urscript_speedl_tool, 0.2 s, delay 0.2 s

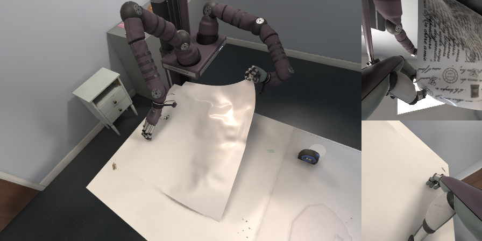R -242 860 556, -2 100 -2, -55 -2 -84, 114, tips 14 -48 120, 21 133 123, 4 132 124, -12 134 119, -31 134 100. L 262 638 663, -38 -55 -74, 82 17 -55, 0, tips 8 -35 139, 16 -45 142, 7 -38 65, -9 -36 58, -23 -35 52. Camera 1754, -11 81 57, 99 13 0

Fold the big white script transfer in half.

speedl(in_tool([0.000, 0.000, 0.000, 0.00, 0.00, 0.00]), a=5) # right
rq_move(0) # right
set_thumb([0.000, 0.000, 0.000]) # right
set_index([0.000, 0.000, 0.000]) # right
set_middle([0.000, 0.000, 0.000]) # right
set_ring([0.000, 0.000, 0.000]) # right
set_little([0.000, 0.000, 0.000]) # right
speedl(in_tool([0.001, 0.001, -0.002, 0.00, 0.00, 0.00]), a=5) # left
rq_move(255) # left
set_thumb([0.000, 0.000, 0.000]) # left
set_index([0.000, 0.000, 0.000]) # left
set_middle([0.000, 0.000, 0.000]) # left
set_ring([0.000, 0.000, 0.000]) # left
set_little([0.000, 0.000, 0.000]) # left
